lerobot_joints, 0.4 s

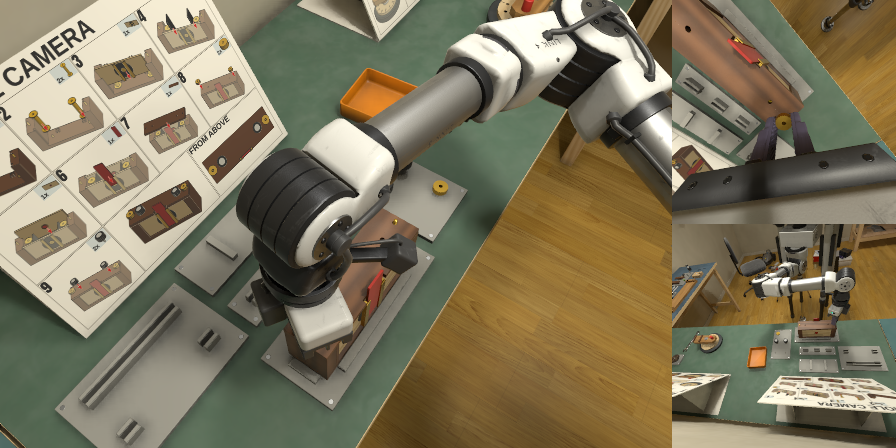R joints 12 101 -78 110 -76 97 -157, 560 319 114, 0 0 -100, -98 21 0, 21. Torso joints 555. Camera 381 416 636, 43 -31 -85, -58 -81 1
{"j1.pos": 11.5, "j2.pos": 100.8, "j3.pos": -77.9, "j4.pos": 110.2, "j5.pos": -75.8, "j6.pos": 97.5, "j7.pos": -157.0, "grip.pos": 19, "t1.pos": 555.1}

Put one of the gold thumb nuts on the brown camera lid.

{"j1.pos": 11.6, "j2.pos": 100.5, "j3.pos": -78.3, "j4.pos": 110.7, "j5.pos": -76.1, "j6.pos": 97.1, "j7.pos": -156.7, "grip.pos": 13, "t1.pos": 555.1}
